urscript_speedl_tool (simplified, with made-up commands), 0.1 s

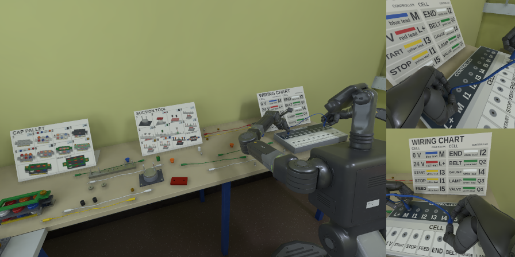R 811 593 1099, -64 77 -7, -12 0 99, 2, tips 18 34 106, 18 56 108, 7 45 63, -10 43 56, -22 42 51. L 608 642 1124, 57 80 -18, -31 0 -95, 0, tips 19 -36 106, 19 -54 107, 7 -44 73, -10 -41 65, -21 -39 58. Base. Camera 1496, -3 46 89, 100 6 0

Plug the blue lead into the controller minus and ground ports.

right: speedl(in_tool([0.000, 0.000, 0.000, 0.00, 0.00, 0.00]), a=5)
right: rq_move(255)
right: set_thumb([0.000, 0.000, 0.000])
right: set_index([0.000, 0.000, 0.000])
right: set_middle([0.000, 0.000, 0.000])
right: set_ring([0.000, 0.000, 0.000])
right: set_little([0.000, 0.000, 0.000])
left: speedl(in_tool([-0.009, 0.001, 0.027, 0.00, 0.00, 0.00]), a=5)
left: rq_move(255)
left: set_thumb([0.000, 0.000, 0.000])
left: set_index([0.000, 0.000, 0.000])
left: set_middle([0.001, -0.001, -0.016])
left: set_ring([0.000, 0.000, -0.016])
left: set_little([-0.002, -0.010, -0.011])
set_base([0.000, 0.000, 0.00])
